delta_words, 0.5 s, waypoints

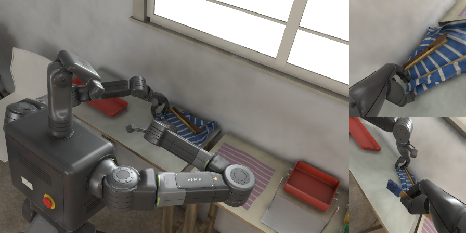R 14 883 896, 8 98 16, 22 -17 96, 0, tips 30 49 121, 24 59 127, 6 46 123, -10 43 56, -22 42 51. L -7 957 1163, 3 100 4, -80 4 -60, 34, tips 15 -23 124, 24 -72 125, 6 -71 126, -10 -40 66, -21 -39 60. Base. Camera 1757, 4 64 77, 100 -7 0

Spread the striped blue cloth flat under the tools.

R right 0t491528483i493471486m500496498r500500501l501499500 L right 0 close 18t500492500i500510500m500512500r499500500l501500499 B500500500
